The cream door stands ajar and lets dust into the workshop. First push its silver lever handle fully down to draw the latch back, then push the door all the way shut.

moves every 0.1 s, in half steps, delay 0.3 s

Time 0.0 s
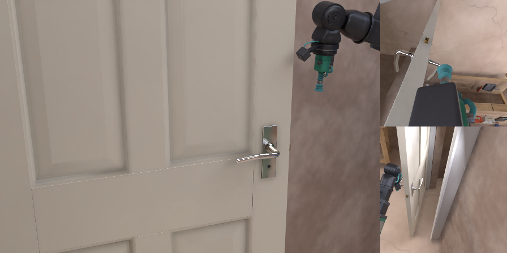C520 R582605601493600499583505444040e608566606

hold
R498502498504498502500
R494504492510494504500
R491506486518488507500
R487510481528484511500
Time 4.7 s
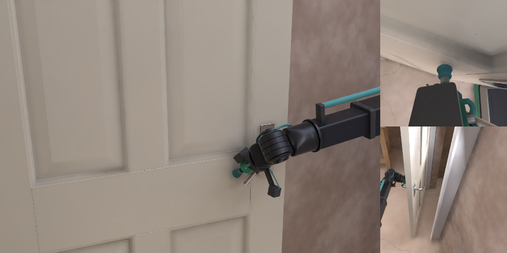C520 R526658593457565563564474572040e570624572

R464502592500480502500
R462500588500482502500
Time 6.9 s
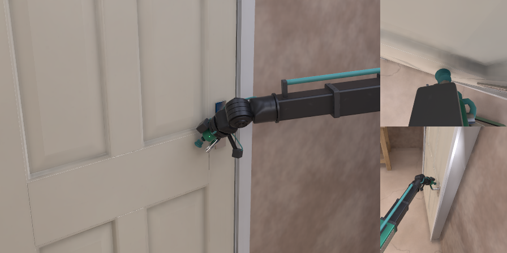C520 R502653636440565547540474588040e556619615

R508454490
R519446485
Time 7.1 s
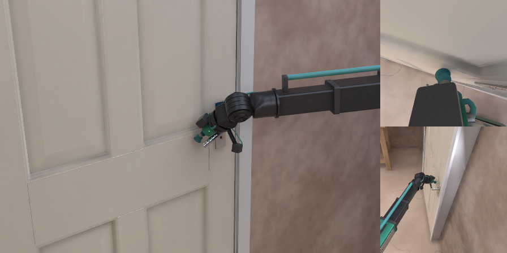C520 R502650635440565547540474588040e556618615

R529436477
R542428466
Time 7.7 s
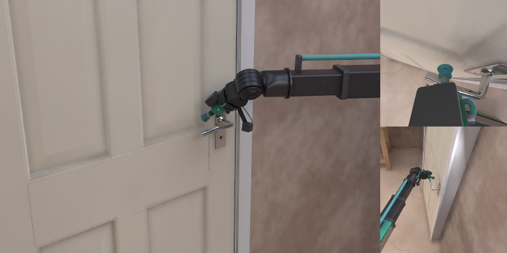C520 R511629628440565547540474588040e565599609

R535462476
R519478487
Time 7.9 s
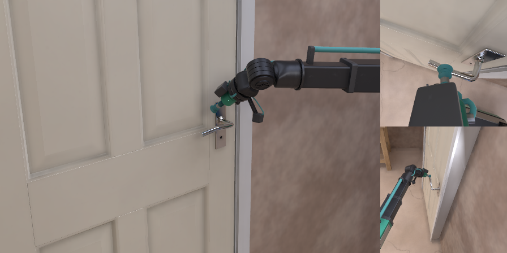C520 R518621623439564547540474588040e571592604

hold
hold
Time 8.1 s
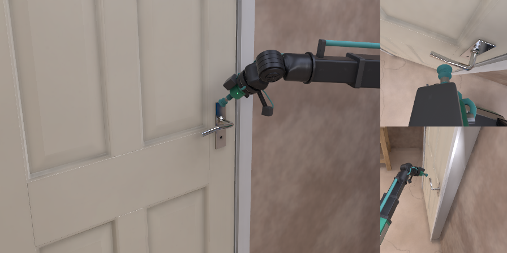C520 R522617620439564547540474588040e575589602

hold
hold
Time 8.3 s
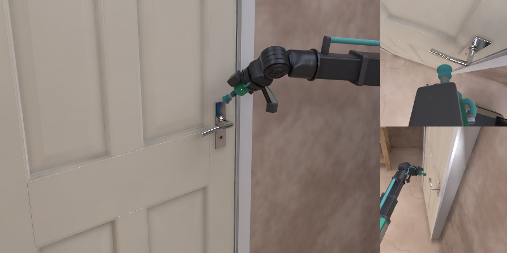C520 R523616619439564547540474588040e576588601

hold
hold
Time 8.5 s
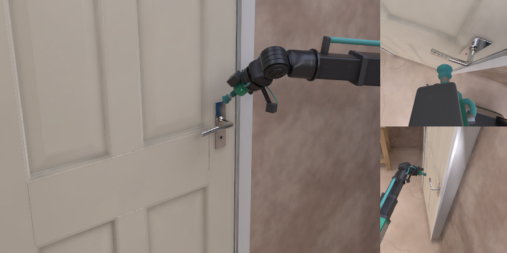C520 R522616619440564547540474588040e576588601

hold
hold
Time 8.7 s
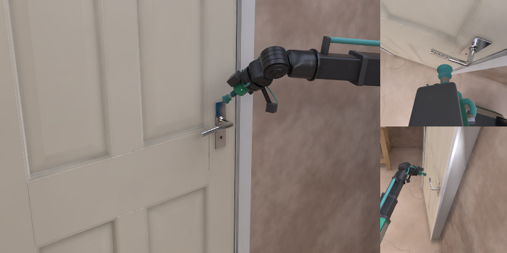C520 R522616619440564547540474588040e576588601

hold
hold
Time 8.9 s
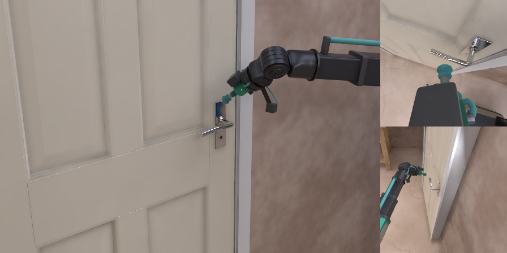C520 R522616619440564547540474588040e576588601

hold
hold
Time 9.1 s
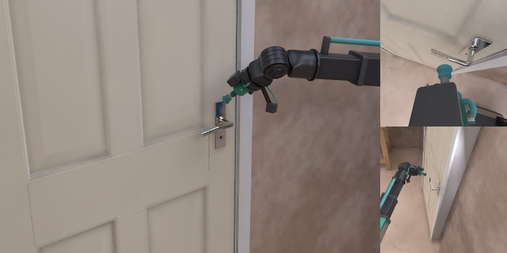C520 R522616619440564547540474588040e576588601

done
